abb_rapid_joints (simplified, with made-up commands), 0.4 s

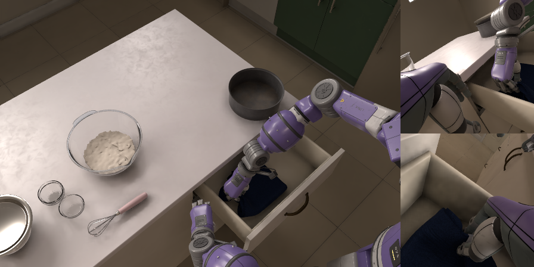R joints 58 59 -88 84 79 -26 -19, 400 -295 778, -12 -12 -98, 72 67 -17, 3, tips 16 33 125, 22 52 126, 3 51 126, -13 47 121. L joints 90 -5 -136 42 -165 -35 -91, 506 -151 904, -10 -29 -95, -25 93 -26, 45, tips 15 -17 124, 21 -77 125, 4 -77 125, -13 -78 121. Torso joints 525. Camera 510 310 2047, 3 -57 -82, -100 -5 0
T_ROB_R: MoveAbsJ [57.6,58.9,-88.5,83.6,79.0,-26.4,-19.4], v10, fine, tool0;
T_ROB_R: g_MoveTo 3.0;
T_ROB_R: Set_thumb [15.8,33.1,125.0];
T_ROB_R: Set_index [21.6,51.5,126.0];
T_ROB_R: Set_middle [3.4,50.6,125.7];
T_ROB_R: Set_ring [-12.5,47.2,121.5];
T_ROB_L: MoveAbsJ [90.2,-5.0,-135.6,41.6,-165.0,-35.0,-91.0], v10, fine, tool0;
T_ROB_L: g_MoveTo 45.4;
T_ROB_L: Set_thumb [15.2,-16.6,124.3];
T_ROB_L: Set_index [21.0,-76.7,125.0];
T_ROB_L: Set_middle [3.8,-77.3,125.1];
T_ROB_L: Set_ring [-12.7,-77.6,121.3];
Set_torso [524.6];

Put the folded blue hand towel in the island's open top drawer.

T_ROB_R: MoveAbsJ [54.1,57.8,-87.9,81.2,82.8,-20.6,-24.4], v50, fine, tool0;
T_ROB_R: g_MoveTo 0.3;
T_ROB_R: Set_thumb [19.1,70.4,107.2];
T_ROB_R: Set_index [18.3,27.9,114.2];
T_ROB_R: Set_middle [4.6,38.4,119.2];
T_ROB_R: Set_ring [-12.4,47.5,121.2];
T_ROB_L: g_MoveTo 45.7;
T_ROB_L: Set_thumb [15.1,-15.9,124.4];
T_ROB_L: Set_index [21.0,-76.5,125.0];
T_ROB_L: Set_ring [-12.0,-76.9,122.0];
